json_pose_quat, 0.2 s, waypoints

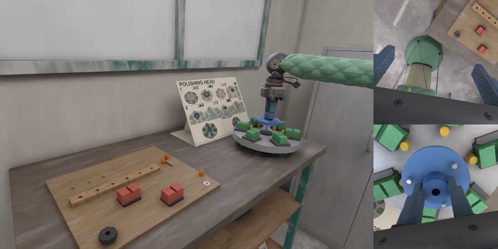R 346 -865 152, 0 0 -100, -50 86 0, 33. L 638 -24 531, 0 0 -100, 0 -100 0, 110. Camera 272 71 401, 42 -84 -33, -89 -46 4
{"right": {"position": [0.346, -0.865, 0.152], "rotation": [0.001, 0.262, -0.965, -0.002], "gripper": 0.033}, "left": {"position": [0.638, -0.024, 0.531], "rotation": [0.001, -1.000, 0.000, 0.001], "gripper": 0.110}}

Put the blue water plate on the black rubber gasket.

{"right": {"position": [0.346, -0.865, 0.122], "gripper": 0.022}, "left": {"position": [0.638, -0.024, 0.532], "rotation": [0.000, -1.000, 0.000, 0.000]}}
